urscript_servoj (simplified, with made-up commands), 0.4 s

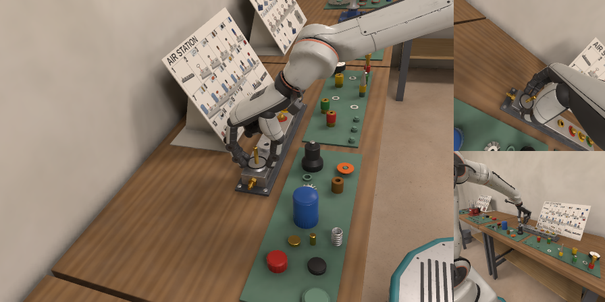R joints -15 7 100 -25 44 11, 663 149 57, 0 0 -100, 100 1 0, 43, tips 21 33 176, 33 97 178, 9 98 178, -15 61 79, -31 59 72. Torso joints 249. Base. Camera 396 801 598, 38 -72 -58, -92 -37 -13
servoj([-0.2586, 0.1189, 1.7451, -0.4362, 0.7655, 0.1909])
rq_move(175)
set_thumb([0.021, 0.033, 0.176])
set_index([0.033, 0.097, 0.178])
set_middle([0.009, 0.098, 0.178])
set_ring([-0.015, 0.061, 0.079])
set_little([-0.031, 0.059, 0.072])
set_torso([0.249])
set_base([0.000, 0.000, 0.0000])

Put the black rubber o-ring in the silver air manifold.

servoj([-0.2599, 0.1201, 1.7498, -0.4375, 0.7581, 0.1968])
rq_move(203)
set_thumb([0.022, 0.043, 0.175])
set_index([0.033, 0.092, 0.177])
set_middle([0.009, 0.093, 0.176])
set_ring([-0.015, 0.062, 0.079])
set_base([0.000, 0.000, 0.0001])
